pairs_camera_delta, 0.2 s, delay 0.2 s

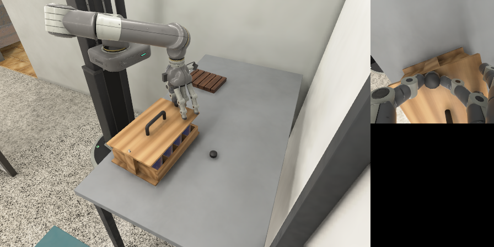R -33 -95 1019, 0 75 66, 57 54 -62, 26, tips 0 -26 175, 30 94 176, 0 23 178, -30 94 176. Base. Camera 741, 0 -75 -66

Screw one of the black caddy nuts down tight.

position x=+0 y=-1 z=-1 rotation rx=-0.1 ry=+20.7 rz=+18.2 grip=-2 thumb thumb_x=+0 thumb_y=-1 thumb_z=+0 index index_x=+0 index_y=+0 index_z=+0 middle middle_x=+0 middle_y=+1 middle_z=+0 ring ring_x=+0 ring_y=+1 ring_z=+0 | base forward=+0 left=+0 turn_left=+0.0
